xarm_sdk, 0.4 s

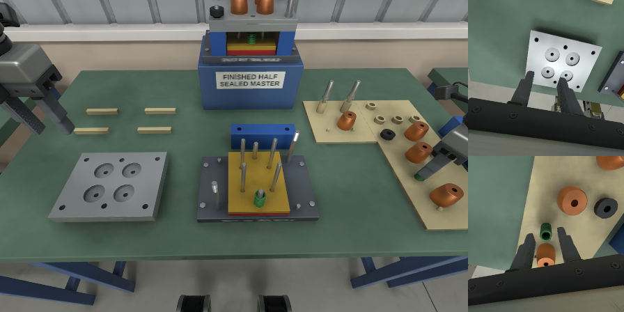R 379 -422 43, 0 0 -100, 51 -86 0, 38. L 370 300 173, 0 0 -100, 0 -100 0, 39. Base. Head 0 52. Camera 115 0 419, 62 0 -79, 0 -100 0
right.set_servo_cartesian([378.7, -422.1, 43.3, 180.0, 0.0, 30.8])
right.set_gripper_position(290)
left.set_servo_cartesian([369.9, 299.6, 173.4, -179.9, -0.1, -0.1])
left.set_gripper_position(304)
base.move(0.0, 0.0, 0.0)
head.move(0.1, 52.0)

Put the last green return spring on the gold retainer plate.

right.set_servo_cartesian([379.4, -422.0, 28.0, 179.9, -0.2, 30.8])
right.set_gripper_position(0)
left.set_servo_cartesian([369.9, 299.8, 173.0, -179.9, -0.1, -0.1])
left.set_gripper_position(303)
head.move(0.0, 51.9)
